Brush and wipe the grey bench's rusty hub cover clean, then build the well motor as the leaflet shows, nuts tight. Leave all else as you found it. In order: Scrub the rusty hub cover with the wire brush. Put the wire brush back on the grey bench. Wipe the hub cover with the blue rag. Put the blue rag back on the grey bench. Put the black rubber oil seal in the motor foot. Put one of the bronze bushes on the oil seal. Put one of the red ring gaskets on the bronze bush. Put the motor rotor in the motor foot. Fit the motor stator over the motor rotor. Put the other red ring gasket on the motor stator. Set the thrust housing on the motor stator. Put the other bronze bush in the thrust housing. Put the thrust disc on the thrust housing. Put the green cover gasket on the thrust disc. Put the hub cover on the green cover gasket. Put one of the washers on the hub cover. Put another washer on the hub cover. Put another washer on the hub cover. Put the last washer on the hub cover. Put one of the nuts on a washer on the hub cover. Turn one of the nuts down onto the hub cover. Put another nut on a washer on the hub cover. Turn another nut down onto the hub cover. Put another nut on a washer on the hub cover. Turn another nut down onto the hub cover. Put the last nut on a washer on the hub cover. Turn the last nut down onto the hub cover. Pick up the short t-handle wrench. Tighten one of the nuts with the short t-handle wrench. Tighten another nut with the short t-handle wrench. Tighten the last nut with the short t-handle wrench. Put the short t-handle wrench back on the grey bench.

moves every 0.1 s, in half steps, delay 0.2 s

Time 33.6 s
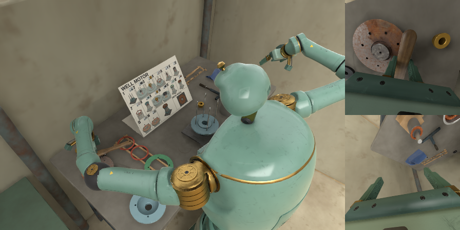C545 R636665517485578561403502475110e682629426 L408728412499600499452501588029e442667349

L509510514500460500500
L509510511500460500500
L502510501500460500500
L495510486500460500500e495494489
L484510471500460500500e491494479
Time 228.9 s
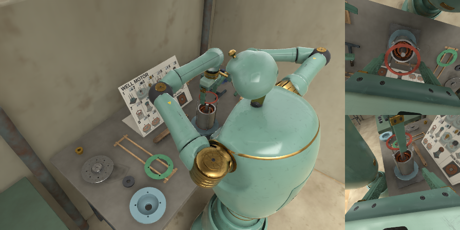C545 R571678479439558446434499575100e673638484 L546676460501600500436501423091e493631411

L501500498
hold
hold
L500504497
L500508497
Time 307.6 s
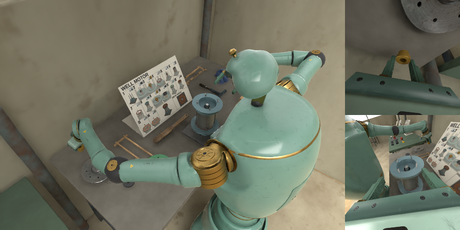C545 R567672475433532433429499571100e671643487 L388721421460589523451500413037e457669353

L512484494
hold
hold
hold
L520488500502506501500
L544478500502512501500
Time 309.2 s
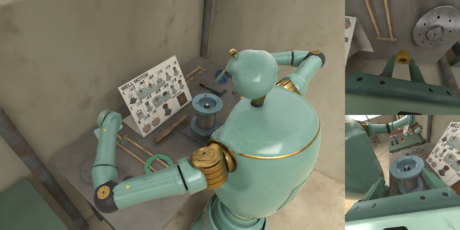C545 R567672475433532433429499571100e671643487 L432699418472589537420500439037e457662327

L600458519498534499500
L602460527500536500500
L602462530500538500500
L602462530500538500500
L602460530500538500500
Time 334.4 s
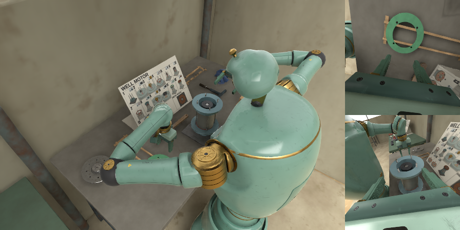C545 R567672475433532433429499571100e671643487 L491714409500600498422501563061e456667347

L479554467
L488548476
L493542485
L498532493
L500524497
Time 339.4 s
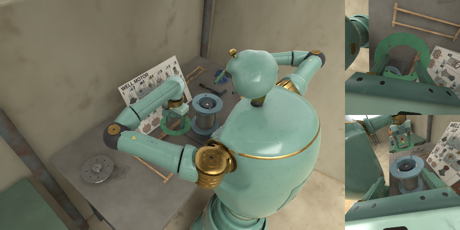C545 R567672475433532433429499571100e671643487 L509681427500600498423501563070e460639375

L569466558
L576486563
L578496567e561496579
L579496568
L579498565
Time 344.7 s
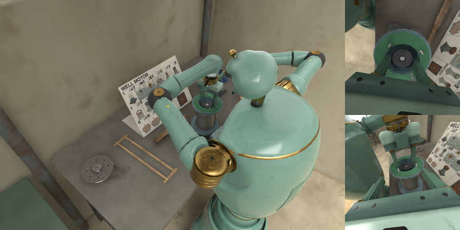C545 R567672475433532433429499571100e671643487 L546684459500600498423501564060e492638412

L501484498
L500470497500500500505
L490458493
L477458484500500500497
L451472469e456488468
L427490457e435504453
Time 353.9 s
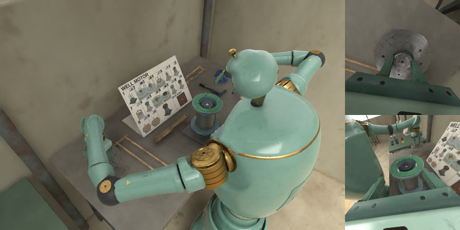C545 R567672475433532433429499571100e671643487 L429713402500600498412501547046e456665335

L592444527
L592444527
L593442528
L595442529
L593444528
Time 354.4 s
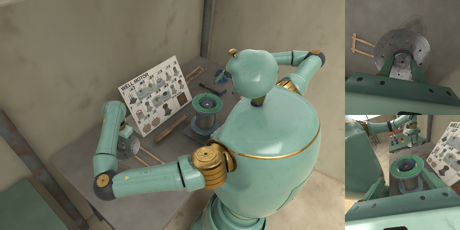C545 R567672475433532433429499571100e671643487 L452700409500600498412501547046e454658339

L593444528500502500500e496468546
L592444533500506500500e499468559
L591446539501510498500e503462567
L588446542501512498500e507454572
L587446544500514500500e512452575
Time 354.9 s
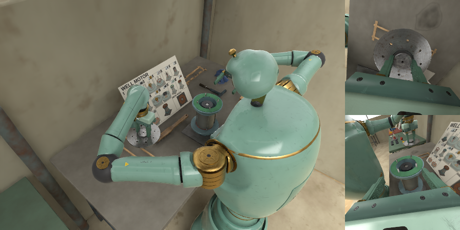C545 R567672475433532433429499571100e671643487 L475687417500600498413501549046e454649352

L587446544500514500500e520452579
L587446544500514500500e525450578
L588448542500514500500e531450577
L587450544500512500500e536452576
L586456548503510500500e542458575
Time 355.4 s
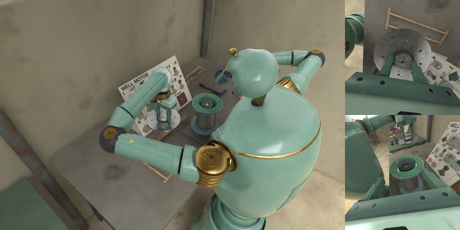C545 R567672475433532433429499571100e671643487 L498675428500600497419501559046e459637373

L585470547
L582482547500504500500
L581488549500502500500
L582492550
L584492551e562498568
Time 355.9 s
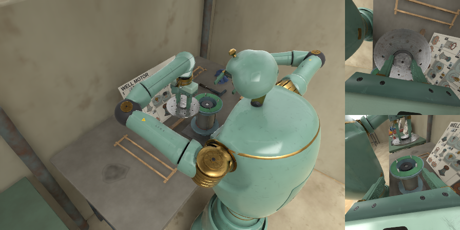C545 R567672475433532433429499571100e671643487 L519668440499600497424501564046e472629392

L582494550e566500563
L579496548e566498555
L567498544e561496545
L551502539e550506537
L531502532e537506524
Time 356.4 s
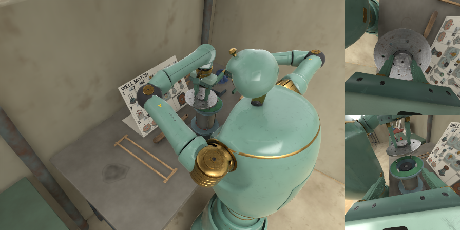C545 R567672475433532433429499571100e671643487 L540668453499600498424501564046e489628408

L519510521e523512516
L509508511e510508507
L503510502e500510503
L498504499e496506499
L498500499e497502498
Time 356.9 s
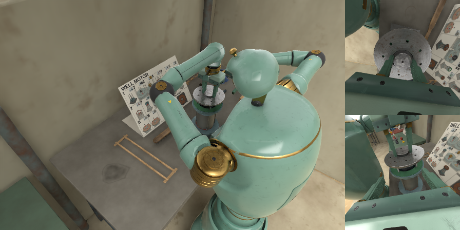C545 R567672475433532433429499571100e671643487 L547671460499600498424501564046e494631412

L500496497e498498499
Le500494497
hold
hold
hold
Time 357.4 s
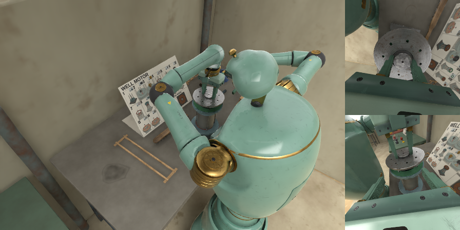C545 R567672475433532433429499571100e671643487 L546673460500600498423501564046e494631412

hold
L500496497
L500500497
L500504497
L500506497
L500504497
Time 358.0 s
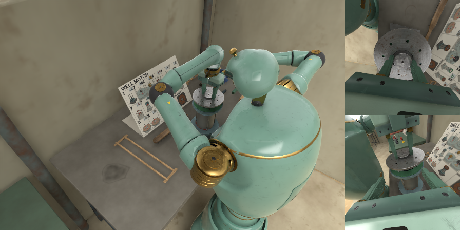C545 R567672475433532433429499571100e671643487 L546674460500600498423501564046e494633412

L501502498
L501498498
L501498498
hold
hold
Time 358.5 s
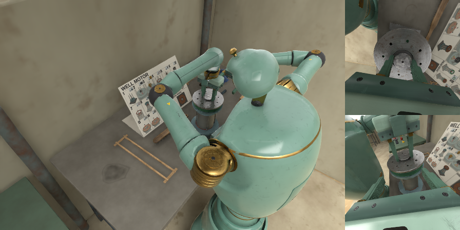C545 R567672475433532433429499571100e671643487 L546676459500600498423501564046e493634412

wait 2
L502494497
L502496497
L501498498
L501498498
L501498498
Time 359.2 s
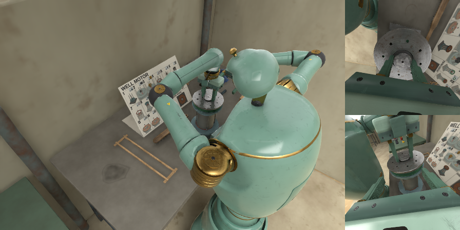C545 R567672475433532433429499571100e671643487 L546677459500600498423501564046e493635412

L501498498
L500498497
L500498497
hold
L501496498
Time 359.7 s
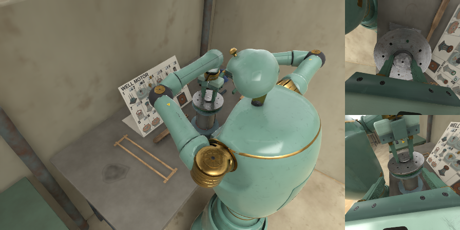C545 R567672475433532433429499571100e671643487 L546678459500600498423501564046e493636412

L501496498
L501496498
hold
L501494498
hold
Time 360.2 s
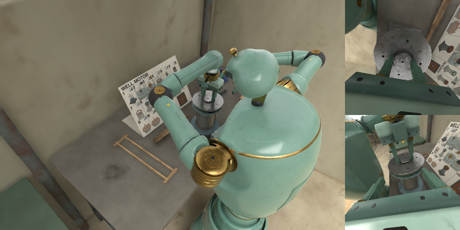C545 R567672475433532433429499571100e671643487 L546679459500600498423501564046e493636412

hold
L501496498
L501500498
L500502497
L500500497
L500500497
L501500498
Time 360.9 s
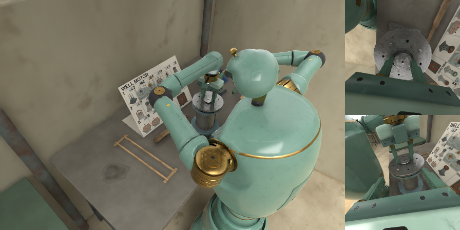C545 R567672475433532433429499571100e671643487 L546680459500600498423501564046e493637412

L501500498
L501500498
L501502498
hold
L501504498
L501506498
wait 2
L501502498
L501500498
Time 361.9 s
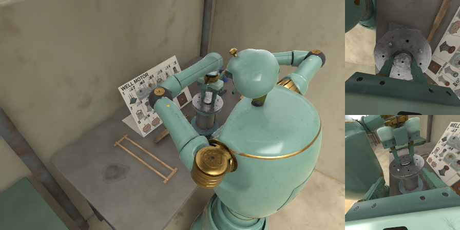C545 R567672475433532433429499571100e671643487 L546681459500600498423501564046e493638412

L500498497
L500502497500500500514
L501500498500500500511
hold
hold
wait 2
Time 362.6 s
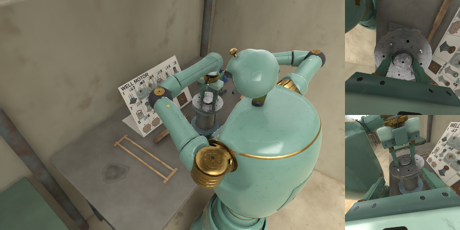C545 R567672475433532433429499571100e671643487 L546681459500600498423501564057e493638412

L500488497
L500476497
L498458499
L495450496500498500500
L477460484500488500500
R500500500500500500503 L457476471500478500504
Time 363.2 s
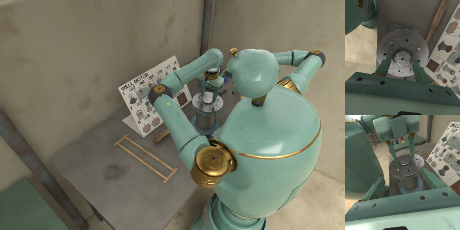C545 R567672475433532433429499571100e671643487 L546674459500600498423501564057e493632411

R500504503502500497500 L437490461500470500500e443488456
R501508508506502492492 L429498455500466500504e436494448
R504512515509504487500 L425504450500464500500e435492440
R505514521511506485494 L425504450498462499504e440490436
R506516522510508483500 L434502455498462499500e448496440
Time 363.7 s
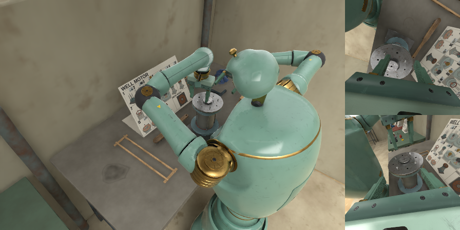C545 R568674477434538435430500572093e671643487 L530672449500600499409500542065e479628399

R506518522511508481496 L447506461500464497504e457500447
R505518524511506481500 L463510473499464494500
R505518524511506481496 L474510481500464493504
R506518522511506481500 L482510484501464491500
R507518520513508482495 L482510484503464492504
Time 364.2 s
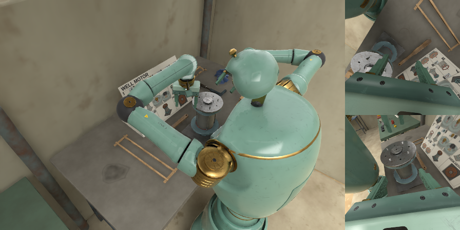C545 R569679483438554444435504576081e671643487 L517673441505600500401505510077e468628386

R507518520514508481500 L482510484503464492500
R506518522513506479496 L482510484503464492504
R506516522511506481500 L482510484501464491500
R508516523511506481495 L481510486501464491504
R508516523513508482500 L482508484501464491500
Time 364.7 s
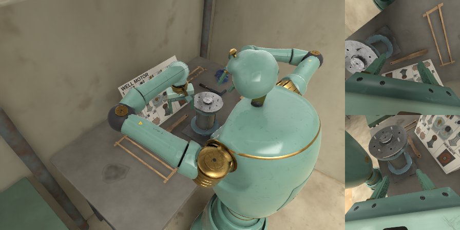C545 R570683488445570454441507580072e669645489 L513676437511599505403512477085e463629377

R509518521513508482496 L482508484503464492504e481514461
R509516521511506481500 L481508486503464492500
R509516521511506481496 L481510486503466492504
R508516523511506481500 L481512486503464492500
R509516521511506481495 L482510484504464491504
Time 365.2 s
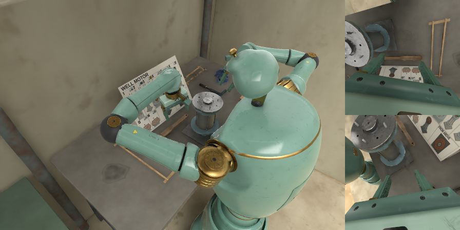C545 R572688494455582465447507585059e666649491 L508679433516598512417520448097e458632367

R508516523511506481500 L482510484503464490500
R509516521511508481496 L482510484501466488504
R508516523513508482500 L485510487499470484500
R509516521514506481496 L489508487498476479504
R509514521513506479500 L494506488497478473500
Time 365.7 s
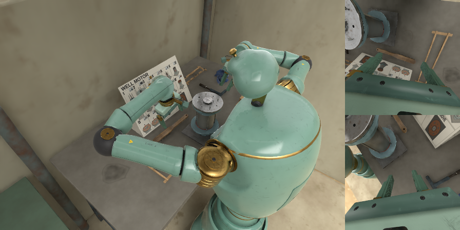C545 R574693500468592476454507588050e662655494 L503682429521596519439528426105e455634357

R509514521511506481495 L494504488497480470500
R511514523511506481500 L494506488496480468500
R511514523511506481496 L495506489496480468500
R509514521513506482500 L494504491497480470500
R511514523513506482495 L493504490497480470500
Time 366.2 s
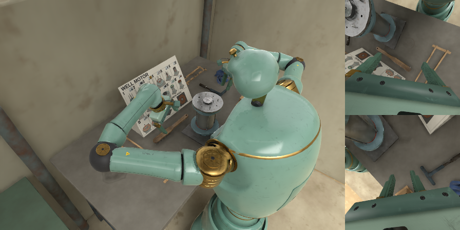C545 R576697506483598487460505591037e656658497 L501684426542588522464539415109e454641347

R511514523511508481500 L493504490496480468500
R509512521511508481500 L493504490496480468500
R509510519510506483500 L491504491495480469500
R505508514508502489500 L493504490497480470500
R505504506 L493504490497480470500
